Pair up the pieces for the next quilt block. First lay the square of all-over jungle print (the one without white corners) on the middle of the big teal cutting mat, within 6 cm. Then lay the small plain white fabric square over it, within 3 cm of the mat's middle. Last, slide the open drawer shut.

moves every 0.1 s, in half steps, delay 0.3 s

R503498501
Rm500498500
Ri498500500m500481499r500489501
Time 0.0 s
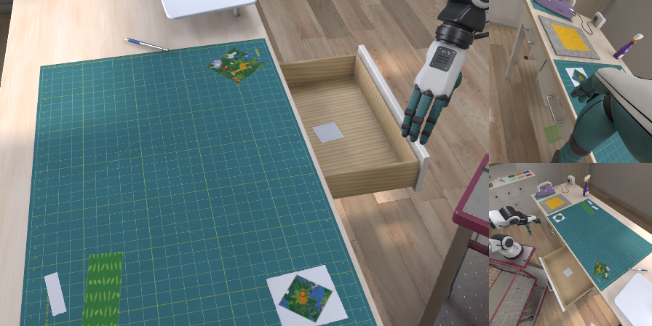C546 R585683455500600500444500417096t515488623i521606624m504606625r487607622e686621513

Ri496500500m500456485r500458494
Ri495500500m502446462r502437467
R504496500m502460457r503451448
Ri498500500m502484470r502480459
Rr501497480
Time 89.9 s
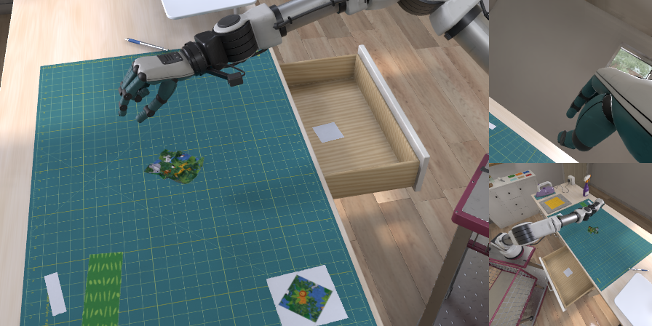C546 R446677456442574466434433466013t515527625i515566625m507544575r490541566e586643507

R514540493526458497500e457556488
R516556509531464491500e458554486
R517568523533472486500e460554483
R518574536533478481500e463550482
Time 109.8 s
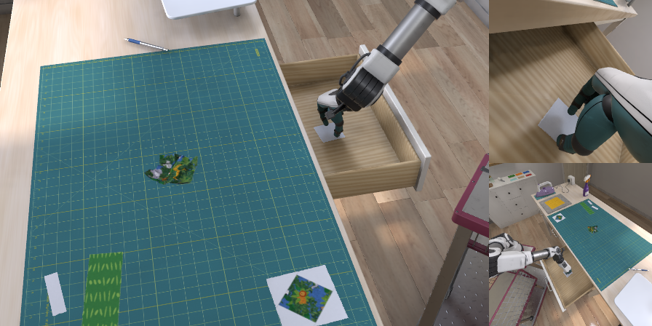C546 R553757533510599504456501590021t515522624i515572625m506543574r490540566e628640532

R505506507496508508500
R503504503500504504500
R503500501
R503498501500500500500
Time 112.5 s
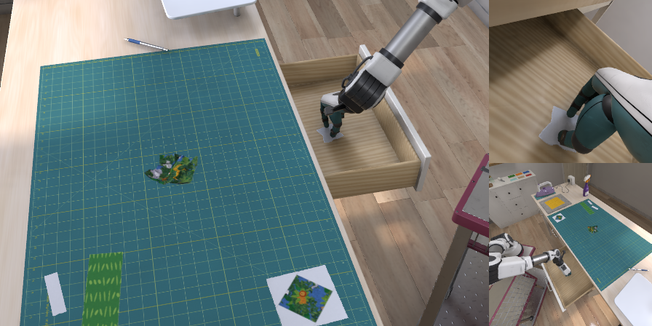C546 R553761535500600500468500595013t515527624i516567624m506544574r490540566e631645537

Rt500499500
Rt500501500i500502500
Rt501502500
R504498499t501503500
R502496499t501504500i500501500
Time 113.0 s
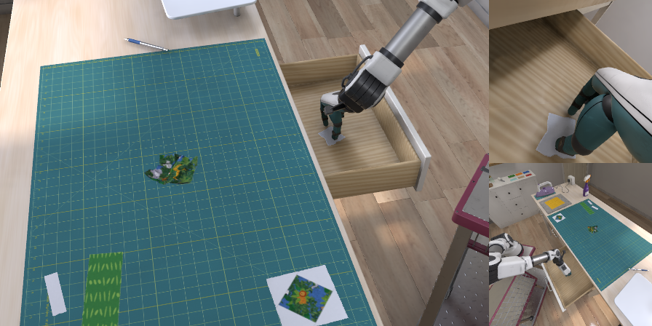C546 R553760535500600500468500595024t514519625i515572626m507543574r490540566e631645537

R502494499500498500500t500504499i500500499
R504490499500496500500t500505499i500497499
R504488494500490500500t500505499i501494499r500500499
R505488492500484500500t500501500i500499500r500500501
R505492490501482502500t500501500i500499500r500499500
R504498488501480502500t500499500r500500501
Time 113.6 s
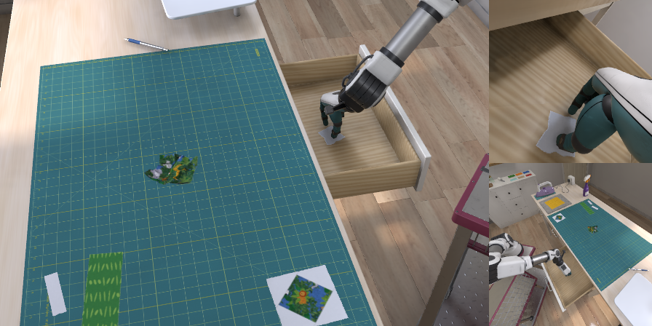C546 R553760535500600500467500594019t515524624i515572625m507543574r490540566e631644536

R505504490500482500500t500502500i500498500r500500499
R504508494500486500500m500500498r500501498
R503508497498492501500t500499500i500500501m500500501r500501500
R502506499t500499500i500499500r500500501
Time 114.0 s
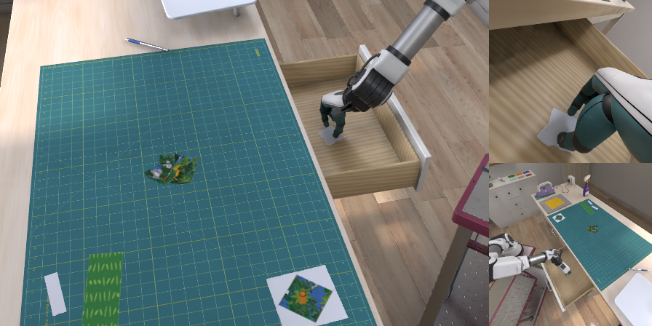C546 R553759533500600500455500589016t515526624i515570625m507543574r490540566e634643536

R502502499
hold
hold
Rt500499500
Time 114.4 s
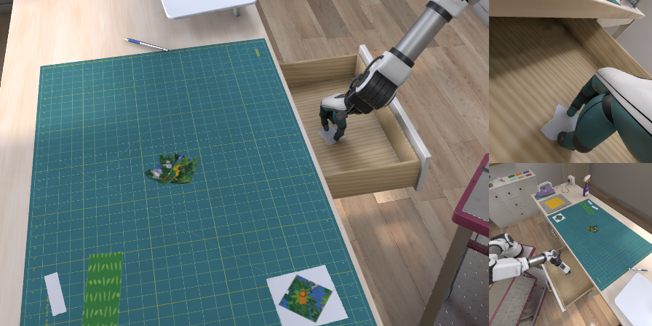C546 R553760532500600500449500586015t515526624i515568625m507543574r490541566e636644537

Ri500501500
Rt500502500i500498500m500500498r500500499
Rm500500497r500500498
Rr500500497
Rt500502500i500497500m500500498
Rt500502500
hold
Rt500502499i500496499m500500499
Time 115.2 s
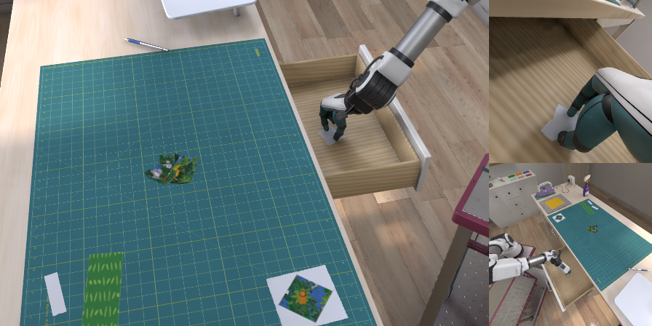C546 R553760532500600500449500586013t515527624i515568625m507543572r490540563e636644537

hold
Rt500503499i501495499r500500499
R504502499t500503500i501495499m500500498r500501498
Rt500503500r500501498
Rm500500497r500501498
Ri500497500r500500498
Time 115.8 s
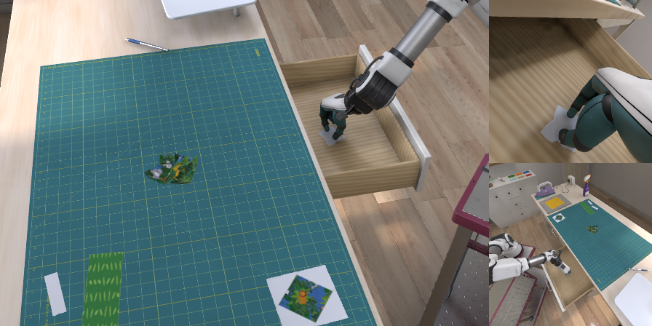C546 R553760532500600500449500586009t515531623i515566625m507543570r490540563e635645537

Rt500501500
Rt500502500r500500499
Ri500498500
Rt500502500i500498500
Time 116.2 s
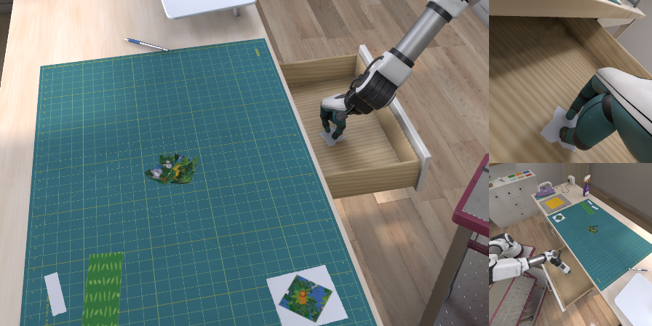C546 R553761532500600500449500586004t515533623i516561624m507543567r490541560e636645538

Rt500502500i500497500
R504502499500500500500t500504499i501495499m500501499
R504502499503500501500t500505499i501494498m500501498r500501499
R503504497i501494498r500501498
Rm500501498r500501498
Rt501502500r500501498
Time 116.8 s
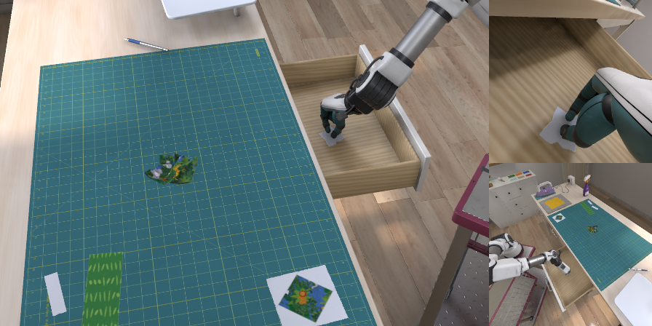C546 R553761532499600501449499586000t516537623i516559624m507544566r490542559e636645538

Rt501501500r500500499
Ri500499500
Rt501502500
Rm500500499
Ri500498500
R503502501r500501499
Rt501503499
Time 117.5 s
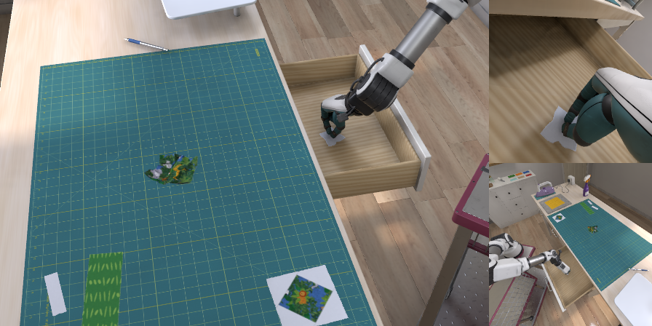C546 R553761532499600501448499586000t515540623i517554623m507545563r490543556e635645538

Ri501497499
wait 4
R503500501
R503498501
R503494501
R503490501
R502486499t500499502i499502502m499498512r500497511
R502484499e499486492
R503486501t499500501i499500501r500498508e499486492
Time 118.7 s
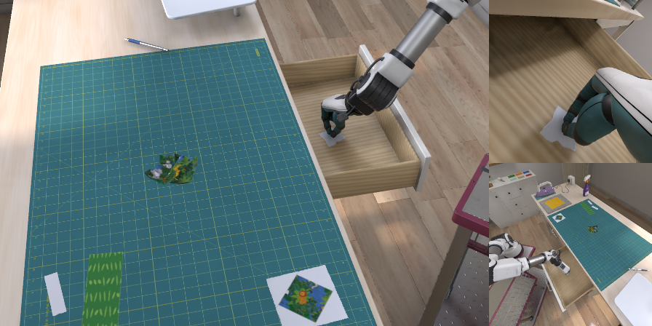C546 R554760532499600501449499586000t515541622i517553623m507545563r490544555e635645538

R501486502t500503500i500496500m500501502
Rt500503500
R503496501501500502500i500498499
Rt501505498i501495498m500500498r500500498
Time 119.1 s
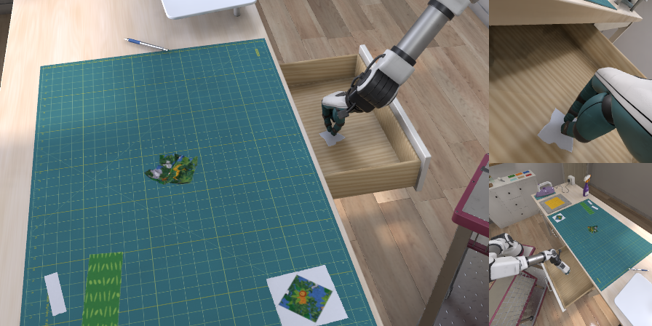C546 R554758532499600501449499586000t515540624i516555625m506543574r490540566e636642536

Rm500500497r500500497
hold
R502496499t500495502i500505502r500500499
R502496499500502500500t499470504i498529504m500500501r500500501
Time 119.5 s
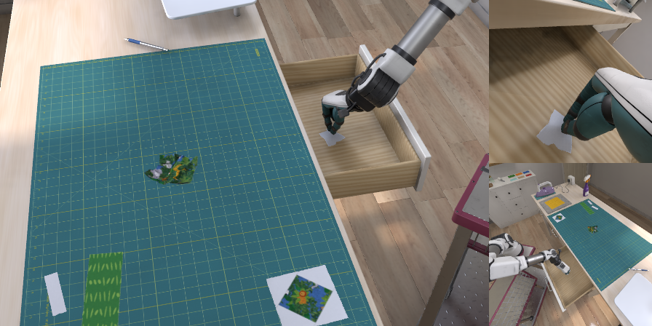C546 R553758532499600502449498586000t515542624i516553625m506544573r490540565e636642536

R501496497t500454501i498546500m500500503r500500503
R502496495498504501500t500455496i499543496
R502494493498504501500
R502494493499504498500
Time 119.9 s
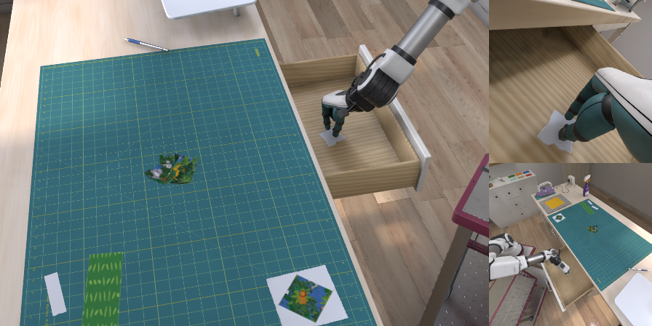C546 R553757532499600502449498586019t514524628i515571629m506544572r490540564e636642536

R502496493499504498500
R502496493498506501500
R502496493498506501500
R502496493
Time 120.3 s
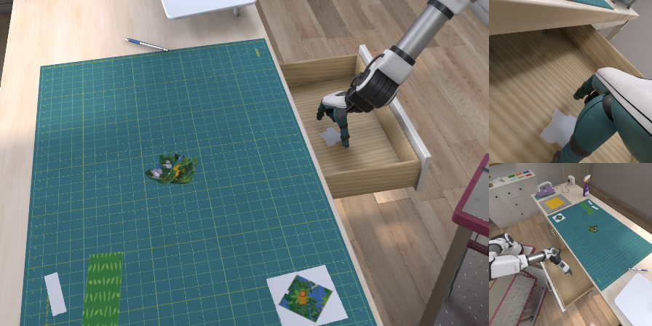C546 R553757530499600501452499588071t515488623i515605624m506544574r490540566e635641535

R501496491499504498500
R501496491497506499500
R500498494498506501500
R500498494498504501500
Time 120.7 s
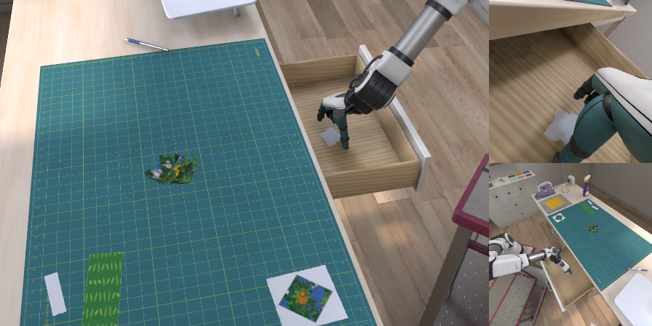C546 R553757529499600500455500589072t515488623i515605624m506544574r490540566e634641535

R502496493500504500500
R504496492499506498500
R504498492
R502498493498504501500
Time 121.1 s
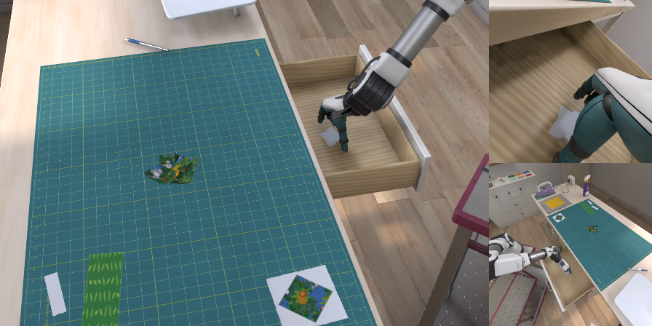C546 R553757527500600499458501591072t515488623i515605624m506544574r490540566e632642535

R502498493498506501500
R502496493
R501496491499504498500
R501498491497506499500
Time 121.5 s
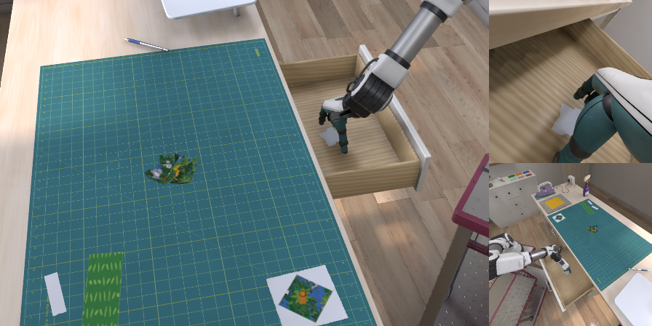C546 R553757525500600498462502592072t515488623i515605624m506544574r490540566e631642534

R502498493
R502498493498504501500
R502498493500506500500
R502498493500506500500
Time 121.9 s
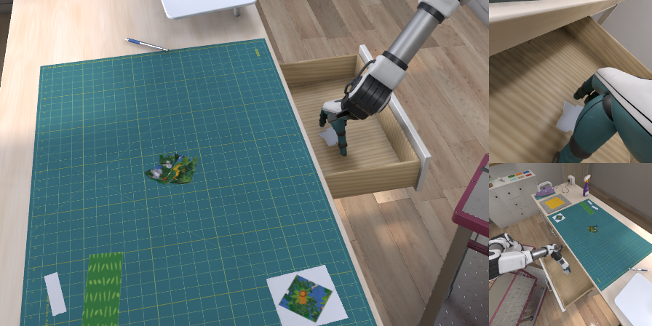C546 R553757523501600497465503594072t515488623i515605624m506544574r490540566e629642534

R502498493497504499500
R502498493497504499500
R502496493500506500500
R502496493500506500500
